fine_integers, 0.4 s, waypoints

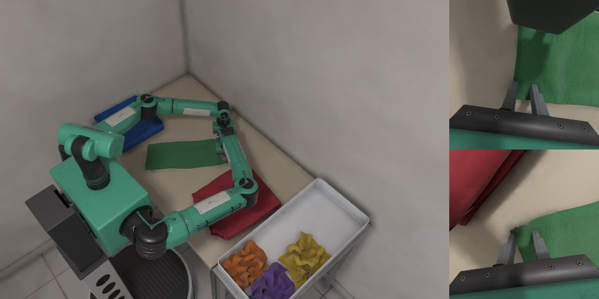R 676 9 21, 6 8 -99, -74 67 1, 32. L 746 102 22, -7 -8 -99, -77 64 0, 24. Base. Camera -114 -799 1543, 43 44 -79, 72 -69 0
67639,920,2075,-12388,27921,801,3175,74597,10209,2167,12919,-27540,675,2409,0,0,0

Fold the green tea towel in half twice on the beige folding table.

68510,198,3898,-12382,27921,789,3875,75601,9395,3878,12854,-27560,684,3809,10,-8,-4
